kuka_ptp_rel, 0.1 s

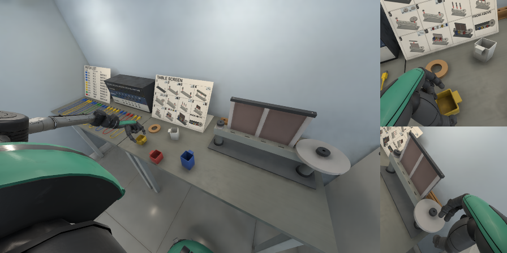R joints 82 82 -64 121 89 -53 5, 494 -242 283, 14 9 -98, 82 55 17, 35, tips 15 22 125, 24 72 126, 6 72 125, -10 40 66, -21 39 59. L joints 50 91 -78 65 158 -44 -49, 401 603 47, -1 -41 -91, -99 -11 6, 39, tips 15 -10 125, 15 -84 126, 6 -44 74, -10 -40 66, -21 -39 60. Torso joints 230. Base. Head 32 34. Camera 137 47 549, 62 44 -65, 53 -85 -7

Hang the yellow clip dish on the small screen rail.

L: PTP_REL {A1 -0.18, A2 -0.38, A3 -0.12, A4 -0.40, A5 0.35, A6 0.09, A7 -0.41}
L: GRIP(39.0)
